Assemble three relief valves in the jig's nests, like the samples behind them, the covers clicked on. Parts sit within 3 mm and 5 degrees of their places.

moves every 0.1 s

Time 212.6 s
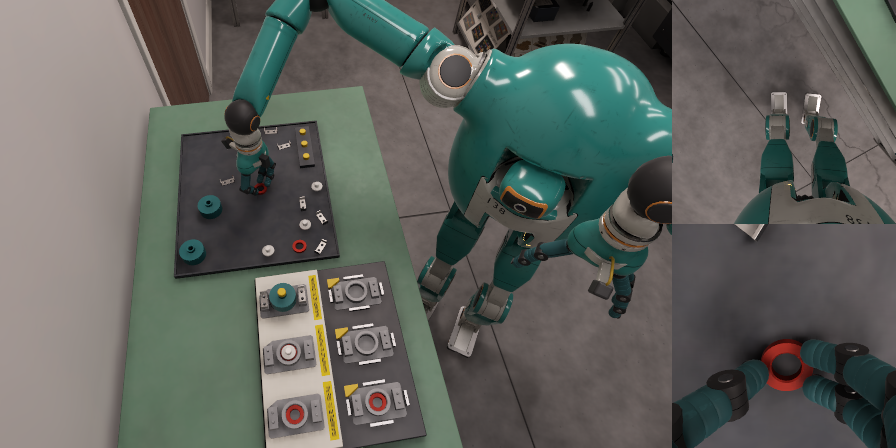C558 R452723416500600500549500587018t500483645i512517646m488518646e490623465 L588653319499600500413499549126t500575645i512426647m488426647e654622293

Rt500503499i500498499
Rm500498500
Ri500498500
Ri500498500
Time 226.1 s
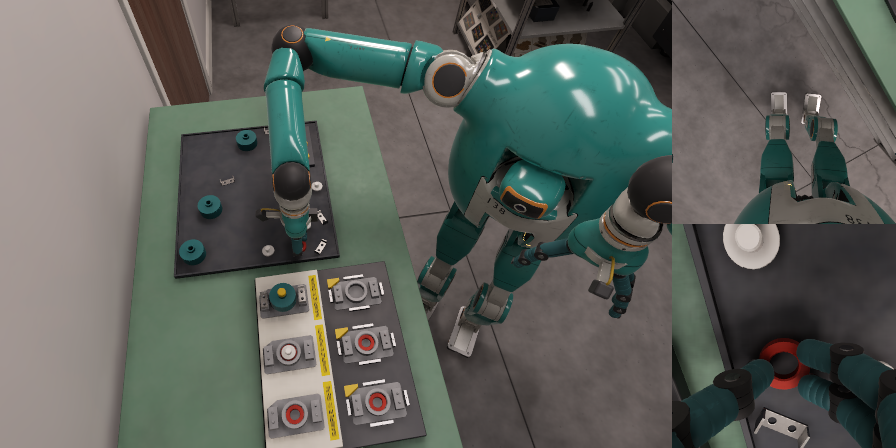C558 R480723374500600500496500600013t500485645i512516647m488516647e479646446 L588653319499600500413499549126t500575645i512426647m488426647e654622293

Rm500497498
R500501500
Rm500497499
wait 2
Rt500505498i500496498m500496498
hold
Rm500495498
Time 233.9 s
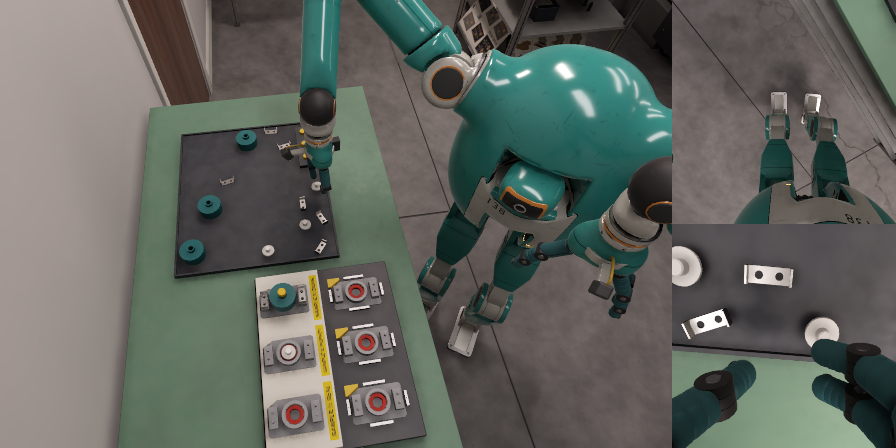C558 R491711412501600500470500595032t500475646i512524647m488524647e504604467 L588653319499600500413499549126t500575645i512426647m488426647e654622293

R494514518500496500500
R497509509
hold
hold
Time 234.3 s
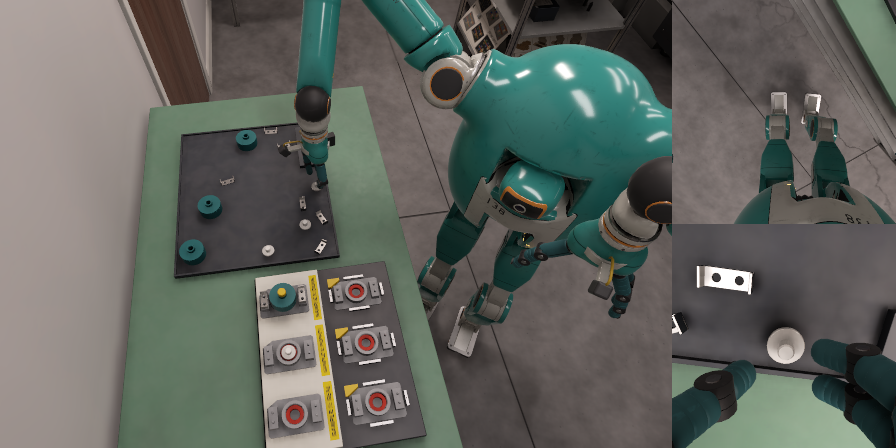C558 R490715417501600500467500594032t500475646i512524647m488524647e504603467 L588653319499600500413499549126t500575645i512426647m488426647e653622293

hold
R500508499501500501500
R499516499
R499519499500499501500
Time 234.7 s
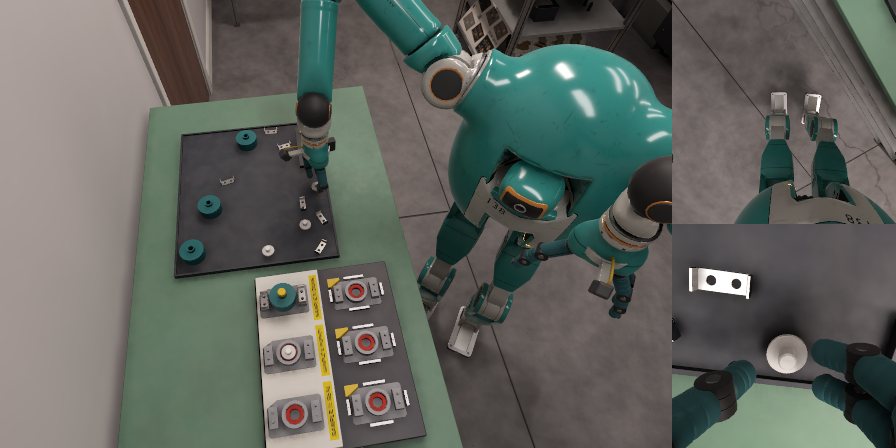C558 R489719416500600501466499594032t500475646i512524647m488524647e502605466 L588653319499600500413499549126t500575645i512426647m488426647e654622293

R500517500
R500512500
R500507500
hold
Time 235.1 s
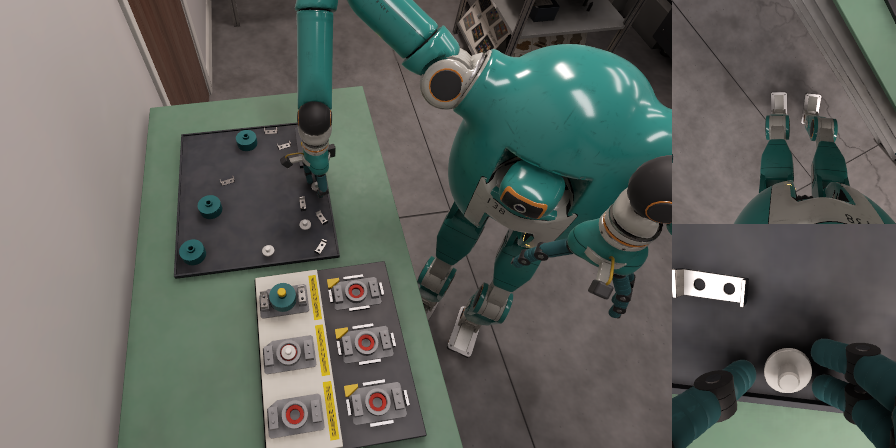C558 R490724417500600501466499594032t500475646i512524647m488524647e498609465 L588653319499600500413499549126t500575645i512426647m488426647e653622293

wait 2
Rt500505500i500495500m500492500
Rm500490500
Rt500505500i500495500m500495500
Rt500505500i500495500m500495500
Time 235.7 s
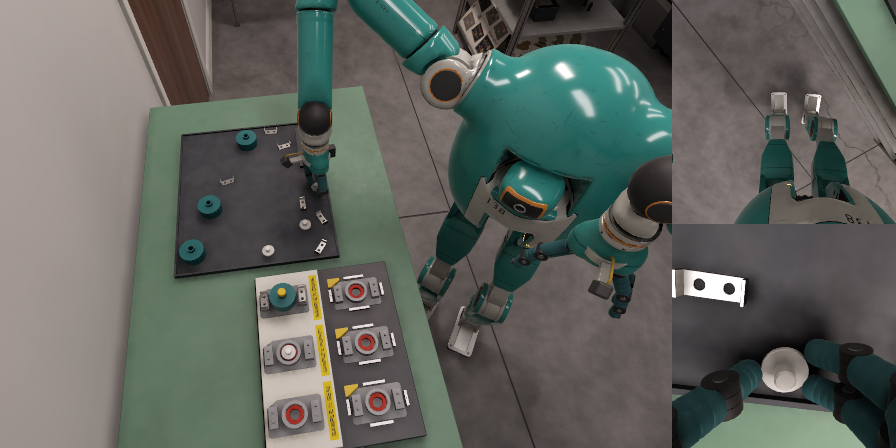C558 R490724416500600500466499594023t500479646i512519647m488518647e498609465 L588653319499600500413499549126t500575645i512426647m488426647e653622293

Rt500501500i500498500m500499500
Rt500504499i500498499m500496499
R500498501t500504498
R500495501t500505498i500497499m500495498
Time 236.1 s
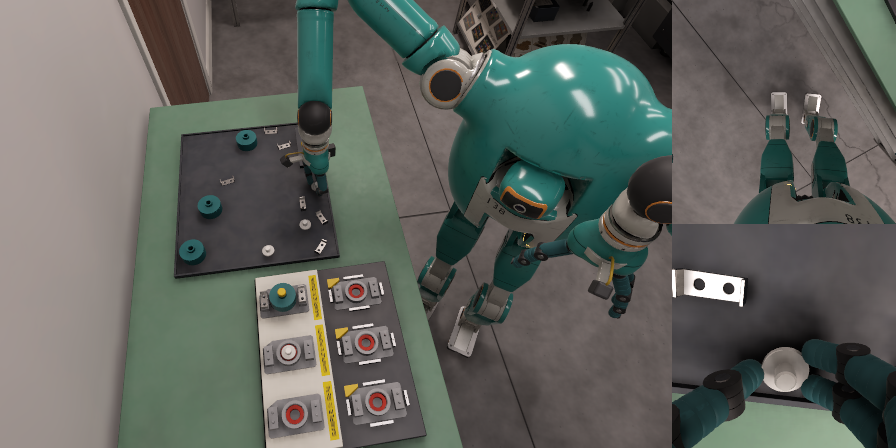C558 R489723417499600500466499594021t500480646i512519647m488517647e498609465 L588653319499600500413499549126t500575645i512426647m488426647e653622293

R500491500
R501487500
R501484500
R500484500
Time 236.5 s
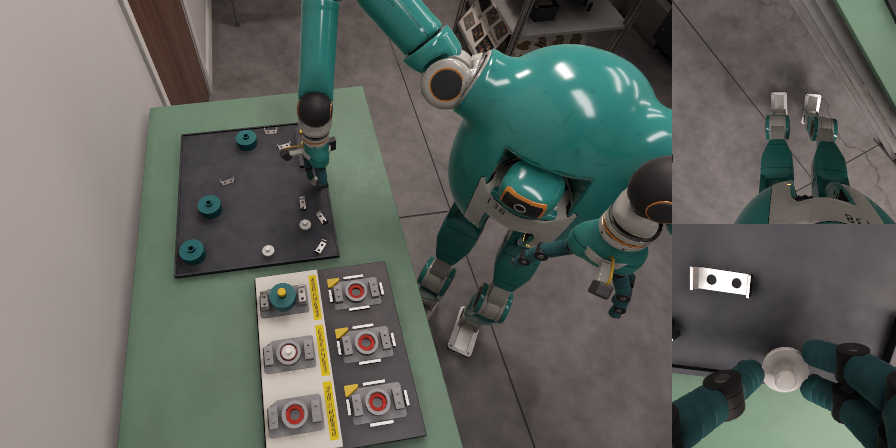C558 R490717417499600500466499594021t500480646i512518647m488517647e502605466 L588653319499600500413499549126t500575645i512426647m488426647e653622293

R500488500
hold
R500499500
hold
hold
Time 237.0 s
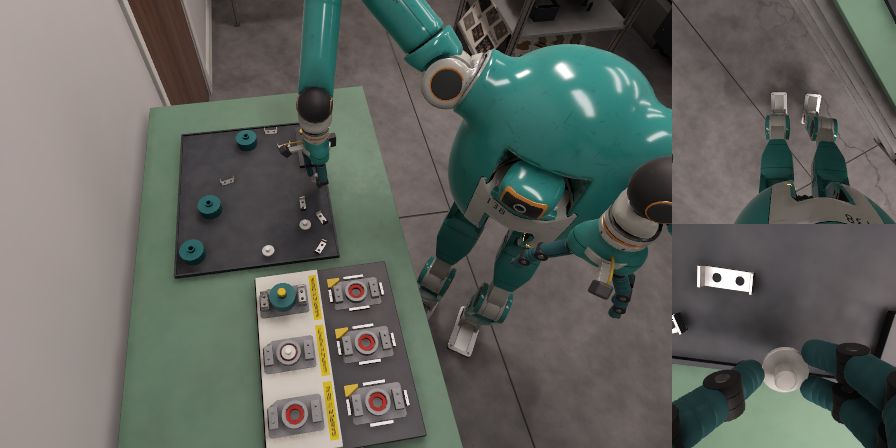C558 R490715417499600500466499594021t500480646i512518647m488517647e504603467 L588653319499600500413499549126t500575645i512426647m488426647e653622293

R502492492
R505485482500499500500
R510484468500498500500
R513487457500497500500
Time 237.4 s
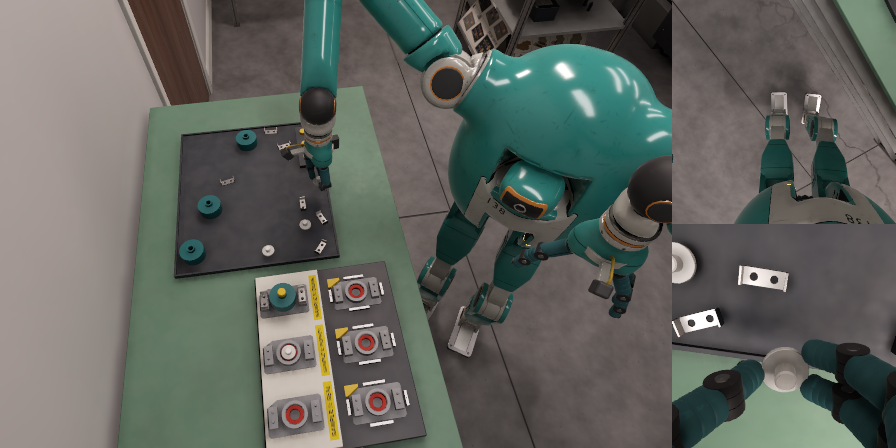C558 R492710409499600500464499593021t500480646i512518647m488517647e502605466 L588653319499600500413499549126t500575645i512426647m488426647e653622293

R514491452500497500500
R515493449500497500500
R515496448499497500500
R515498448499497500500e464569460 Le500501500
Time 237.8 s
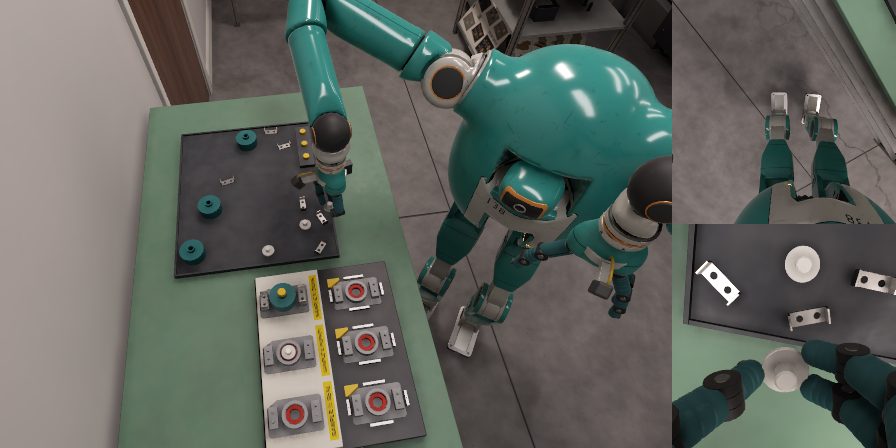C558 R499707387500600500460500592021t500480646i512518647m488517647e485627457 L588653319499600500413500549126t500575645i512426647m488426647e653622293

R516500448500497500500e472563449
R516502448500497500500
R516505449500497500500
R516507450500496500500
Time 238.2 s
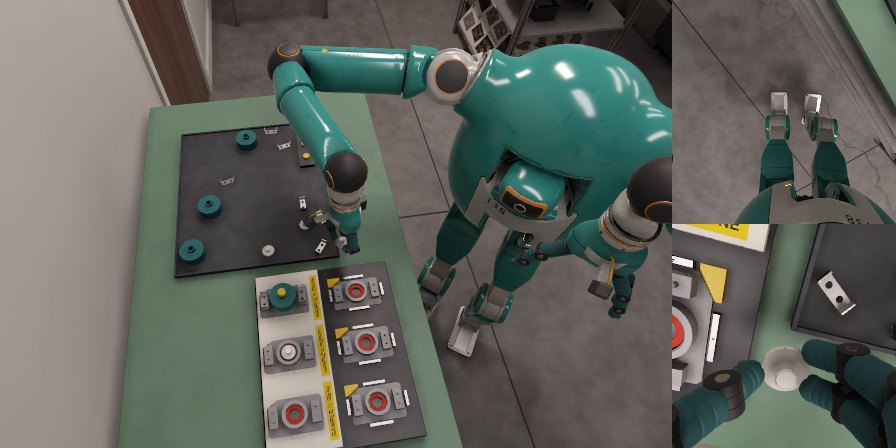C558 R506707364500600500456500590020t500480646i512518647m488516646e477651432 L588653319499600500413500549126t500575645i512426647m488426647e653622293

R515510452500496500500
R514512457499497500500
R510514470499498500500
R506514482499498500500
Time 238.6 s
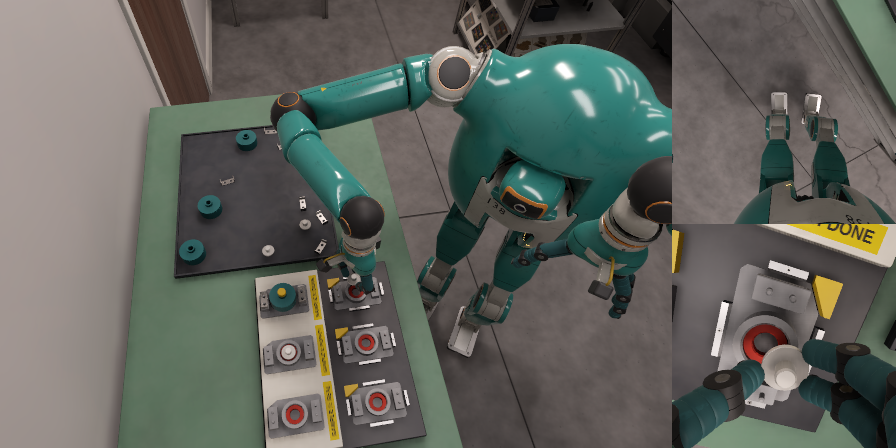C558 R512713346500600501451500587020t500480646i512519647m488515646e479661412 L588653318499600500413499549126t500575645i512426647m488426647e653622293

R502509492i500496499m500498500
hold
R500500500
hold
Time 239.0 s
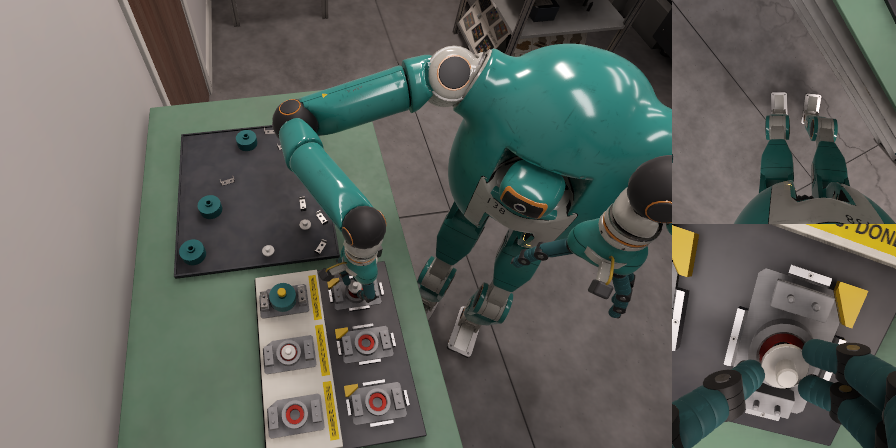C558 R513715343500600500450500587020t500480645i512519647m488516647e480663411 L588653319499600500413499549126t500575645i512426647m488426647e653622293

hold
R502502501
R503504502
R502505501
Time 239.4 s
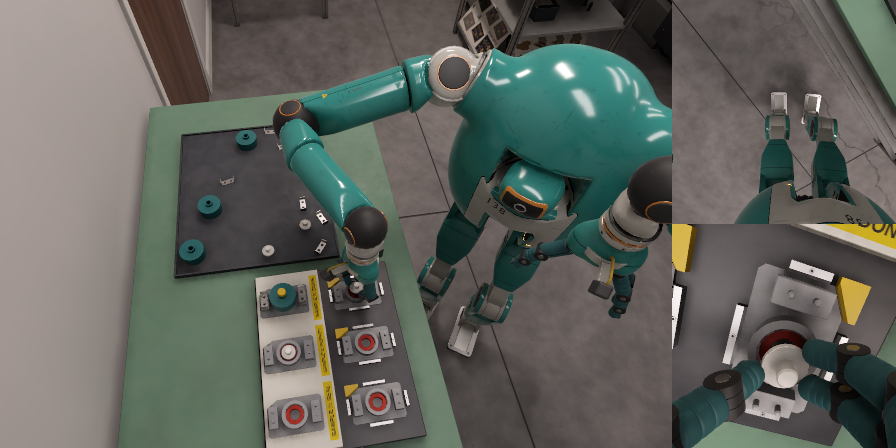C558 R513716344500600500450500587020t500480645i512519647m488516647e480663411 L588653319499600500413499549126t500575645i512426647m488426647e653622293

R501505500
R500504500
R500503500
hold
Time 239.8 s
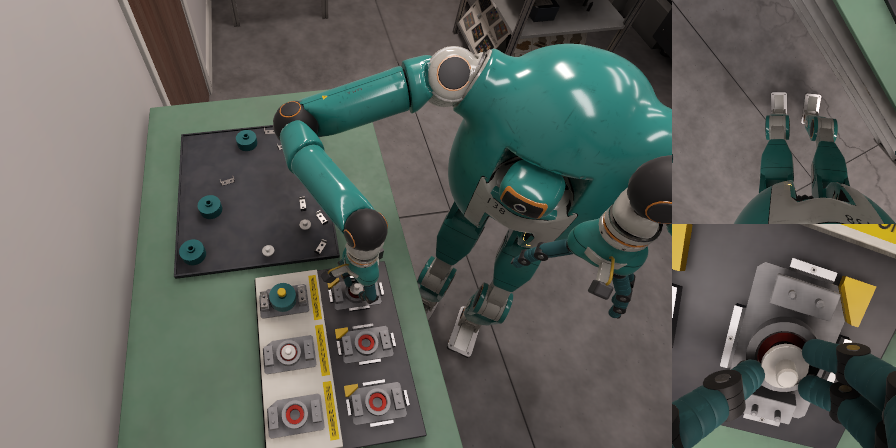C558 R514717344500600500450500587020t500480645i512519647m488516647e480664411 L588653319499600500413499549126t500575645i512426647m488426647e653622293

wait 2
R500501500t500502500i500498500m500499500
Rt500501500i500499500m500499500
Rt500498500i500501500m500502500
R500499500t500497500i500503500m500503500
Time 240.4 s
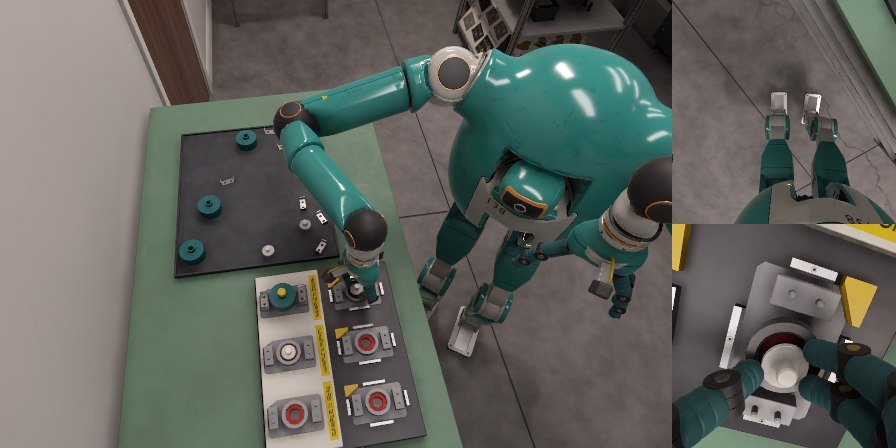C558 R514718344500600500450500587022t500479646i512519647m488516647e480664411 L588653319499600500413499549126t500575645i512426647m488426647e653622293

R500494500t500496500i500504500m500505500
R500488500t500496500i500505500m500507500
R500483500t500498500
R500483500i500501500
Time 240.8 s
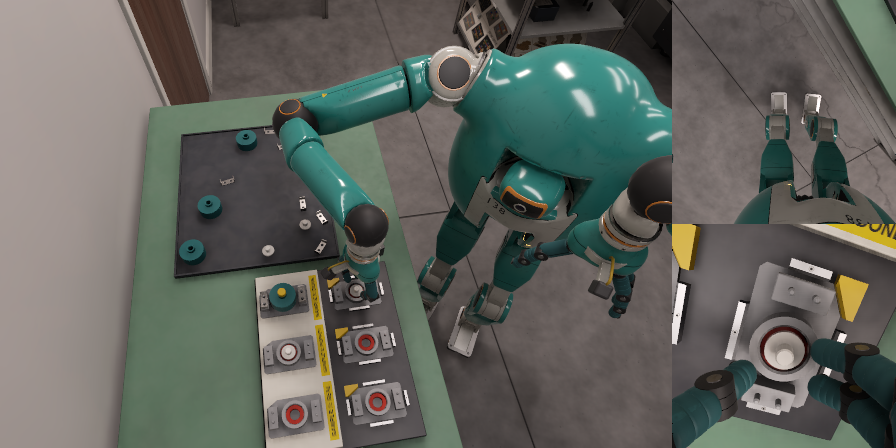C558 R514713344500600500450500587031t500475646i512524647m488522647e480662410 L588653319499600500413499549126t500575645i512426647m488426647e653622293

R500489500
Ri500500499
hold
hold
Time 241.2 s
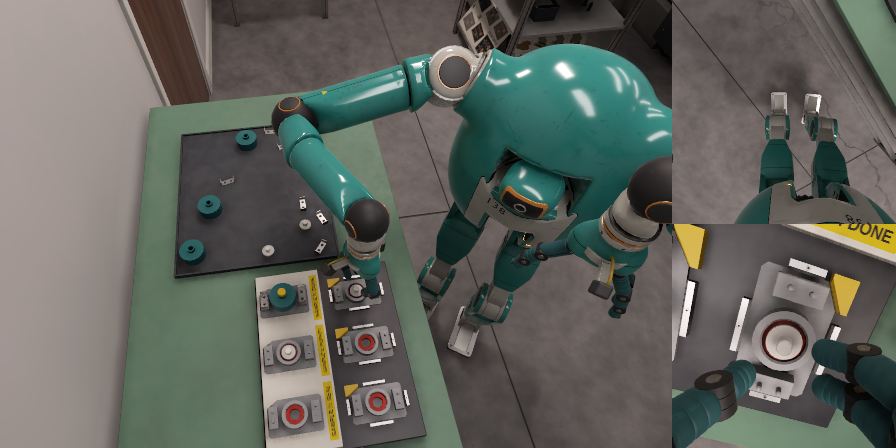C558 R514710344500600500450500587032t500475646i512524647m488524647e480661410 L588653319499600500413499549126t500575645i512426647m488426647e653622293

R495494508
R488489518
R480489530
R475492539501500500500
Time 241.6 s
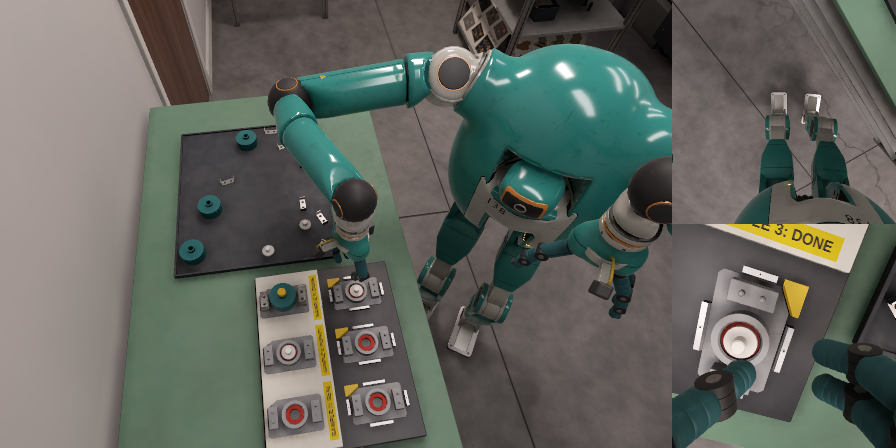C558 R507706354500600500450500587032t500475646i512524646m488524647e478657419 L588653319499600500413499549126t500575645i512426647m488426647e653622293

R472496543
R471499544
R470502544
R471506544
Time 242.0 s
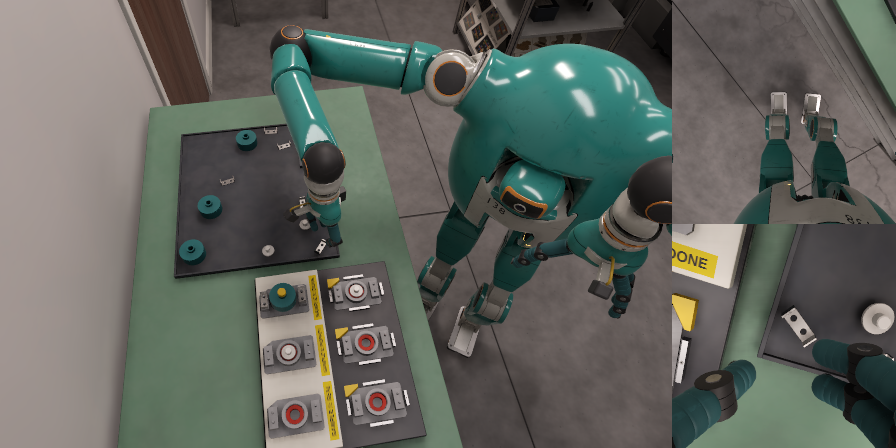C558 R494707373500600500451500587032t500475646i512524646m488524647e478644443 L588653319499600500413499549126t500575645i512426647m488426647e653622293

R473511541
R476514536
R483516526
R490516515
